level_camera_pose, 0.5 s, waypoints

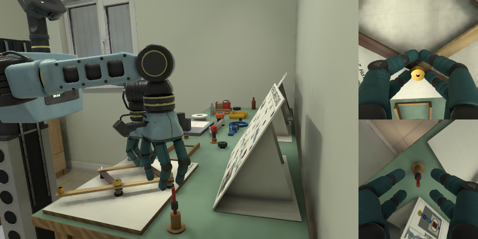R -42 212 485, 0 100 0, -54 0 84, 35, tips 19 -26 131, 19 26 131, -19 26 131, -19 -27 131. L -128 283 770, -1 100 -1, -90 0 44, 0, tips 19 8 129, 19 -7 129, -19 -17 130, -19 17 130. Base. Camera 326, -1 20 98, 100 5 0
R490553371500600500446500584035t500500500i500500500m500500500r500500500 L468571442499600499410500544000t500500500i500500500m500500500r500500500 B500500500

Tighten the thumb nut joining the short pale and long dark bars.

L468571442499600499410500544033t500517502i500483502m500492501r500508501
